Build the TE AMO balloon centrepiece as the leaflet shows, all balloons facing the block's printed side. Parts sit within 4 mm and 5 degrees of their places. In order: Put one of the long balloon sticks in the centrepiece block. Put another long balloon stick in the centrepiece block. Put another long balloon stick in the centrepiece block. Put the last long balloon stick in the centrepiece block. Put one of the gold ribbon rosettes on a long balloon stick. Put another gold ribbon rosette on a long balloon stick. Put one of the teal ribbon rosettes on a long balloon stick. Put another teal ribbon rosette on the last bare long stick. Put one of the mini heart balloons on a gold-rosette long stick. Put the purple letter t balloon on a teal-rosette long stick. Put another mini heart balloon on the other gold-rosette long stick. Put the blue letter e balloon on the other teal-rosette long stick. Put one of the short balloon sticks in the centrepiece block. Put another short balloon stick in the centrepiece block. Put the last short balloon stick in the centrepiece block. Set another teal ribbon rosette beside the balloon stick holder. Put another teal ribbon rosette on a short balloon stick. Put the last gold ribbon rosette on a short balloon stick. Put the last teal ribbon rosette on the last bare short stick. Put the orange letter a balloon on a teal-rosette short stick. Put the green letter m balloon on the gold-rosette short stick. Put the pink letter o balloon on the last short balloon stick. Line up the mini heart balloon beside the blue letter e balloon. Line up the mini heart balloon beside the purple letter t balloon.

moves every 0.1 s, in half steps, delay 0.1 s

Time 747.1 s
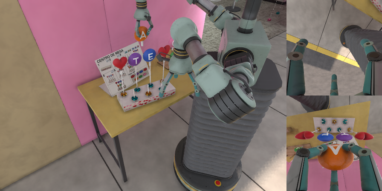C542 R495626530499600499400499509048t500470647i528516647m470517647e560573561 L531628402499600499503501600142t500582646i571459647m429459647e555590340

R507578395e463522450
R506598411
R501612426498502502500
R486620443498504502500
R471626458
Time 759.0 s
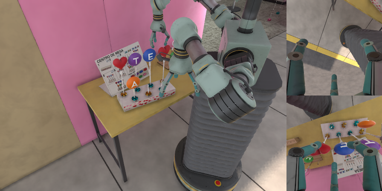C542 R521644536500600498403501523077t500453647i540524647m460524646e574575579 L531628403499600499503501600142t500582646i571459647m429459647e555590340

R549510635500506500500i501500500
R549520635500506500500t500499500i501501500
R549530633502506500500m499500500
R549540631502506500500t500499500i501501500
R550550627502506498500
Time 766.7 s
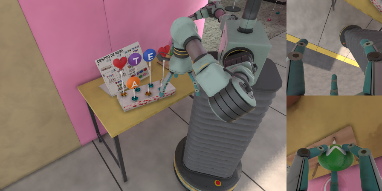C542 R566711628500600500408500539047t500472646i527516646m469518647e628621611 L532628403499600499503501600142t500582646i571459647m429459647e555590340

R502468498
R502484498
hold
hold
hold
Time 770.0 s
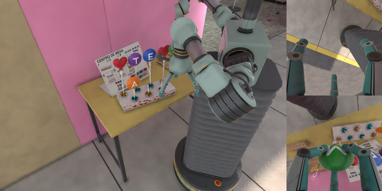C542 R549653531497600501402497522047t500472646i527516646m469518647e587580592 L531628403499600499503501600142t500582646i571459647m429459647e555590340

R405574430498490502500
R398574441498492504500e398568439
R392570447498492504500e408572440
R385562459500492504500e420572443
R380554472
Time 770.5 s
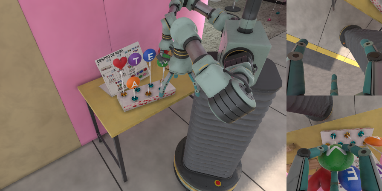C542 R528668517496600501401496516047t500472646i527516646m469518647e564590578 L531628403499600499503501600142t500582646i571459647m429459647e555590340

R379544484500494504500
R385538491500494504500
R416540495
R448542499
R476534504
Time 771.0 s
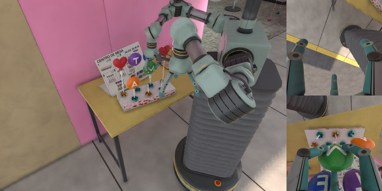C542 R506677513496600501401496512047t500472646i527516646m469518647e552601568 L531628403499600499503501600142t500582646i571459647m429459647e555590340

hold
hold
hold
hold
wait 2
R502498504
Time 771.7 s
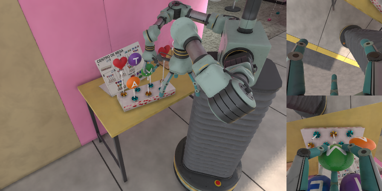C542 R504680514495600501401495512047t500472646i527516646m469518647e550605567 L531628403499600499503501600142t500582646i571459647m429459647e555590340

R504498506
hold
hold
hold
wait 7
R502516500
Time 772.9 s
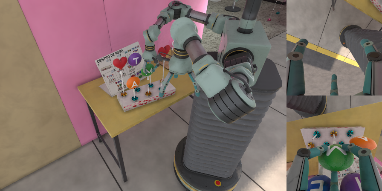C542 R504680514495600501401495512047t500472646i527516646m469518647e551605567 L531628403499600499503501600142t500582646i571459647m429459647e555590340

R500534498498500500500
R500546498
R500546500498502502500
R502540502
R502532502
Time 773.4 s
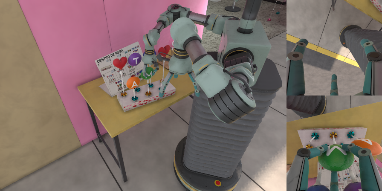C542 R504688514494600500401495512047t500472646i527516646m469518647e550609567 L531628403499600499503501600142t500582646i571459647m429459647e555590340

R502524502
R502518500
R502512500
hold
hold
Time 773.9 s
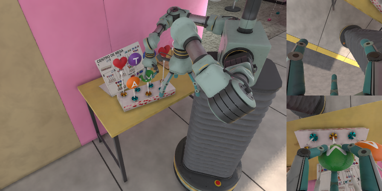C542 R503693514494600500401494513047t500472646i527516646m469518647e549613567 L531628403499600499503501600142t500582646i571459647m429459647e555590340

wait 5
R502506502
R502516502
R504522502
R508520499500500502500
R514514499500500504500
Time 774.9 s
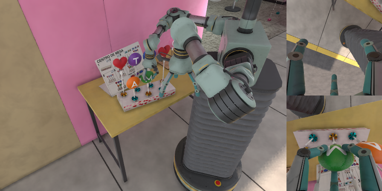C542 R503695514494600500401494513047t500472646i527516646m469518647e549615566 L531628403499600499503501600142t500582646i571459647m429459647e555590340

R520508497
hold
R512502499500500502500
hold
hold
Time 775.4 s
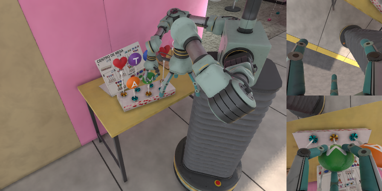C542 R505697513492600500401492513047t500472646i527516646m469518647e550616567 L532628403499600499503501600142t500582646i571459647m429459647e555590340

hold
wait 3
R504500502500498498500t500502500i496500500
Rt500501500i497500500m505497499
R506500502498498496500
R506500500498498496500m504498499
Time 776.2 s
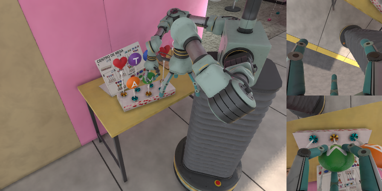C542 R506697513492600500401493512047t500472646i527516647m469518647e550616567 L531628403499600499503501600142t500582646i571459647m429459647e555590340

Ri498500499
hold
R502498502500500498500
R498498502498500496500i498500500
R496498504498500494500
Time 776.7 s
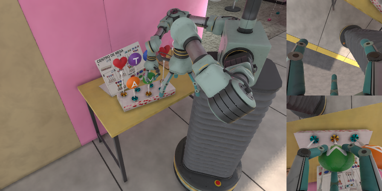C542 R506697513494600500401494512047t500472646i527516646m469518647e550616567 L531628403499600499503501600142t500582646i571459647m429459647e555590340

R494498504
R494498504498500496500
R494498504498500496500
R496498504
hold
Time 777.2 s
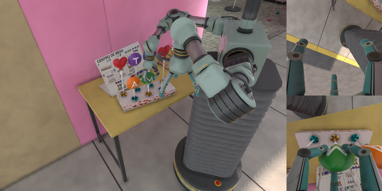C542 R505697514497600498401498512047t500472646i527516647m469518647e549617567 L531628403499600499503501600142t500582646i571459647m429459647e555590340

hold
Rt500501500i498500500m503498500
Rt500501500i499500500m501499500
Rt500499500i501500500m499500500
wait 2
Rt500499500i501501500m500501500
Rt500498500i502502500m498501500
Rt500498500
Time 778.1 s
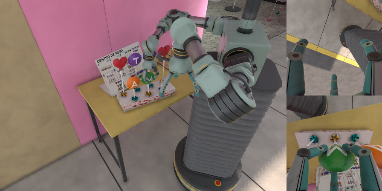C542 R504697514498600498401498512050t500471647i528516647m468519647e549617567 L531628403499600499503501600142t500582646i571459647m429459647e555590340

Rt500496500i501501500m499500500
Rt500496500m502499500
Rm504498500
hold
hold
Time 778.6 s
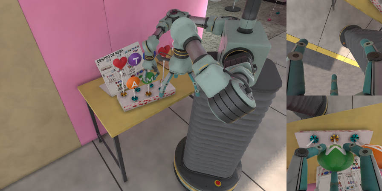C542 R504697514498600498401498512054t500466647i530517647m468518647e549617567 L531628403499600499503501600142t500582646i571459647m429459647e555590340

hold
hold
Rt500492500i507504500m494504500
Rt500490500i509505500m492505500
Rt500491500
hold
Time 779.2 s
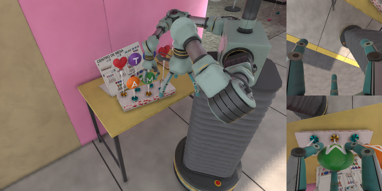C542 R504697514498600498401498512067t500458647i536521647m464521647e549617567 L531628403499600499503501600142t500582646i571459647m429459647e555590340

hold
hold
R502488502
R504470502
R504446500
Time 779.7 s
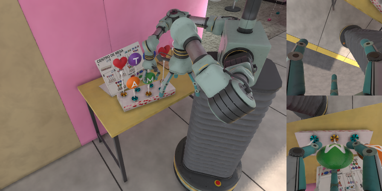C542 R504697514498600498401498512073t500456647i538522647m462522647e549617567 L531628403499600499503501600142t500582646i571459647m429459647e555590340

R508428493
R509420489
R509422485
R507436488
hold
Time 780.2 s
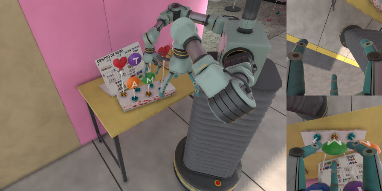C542 R505683512498600498401498512073t500456647i538522647m462522647e550608567 L531628403499600499503501600142t500582646i571459647m429459647e555590340

hold
hold
hold
hold
hold
hold
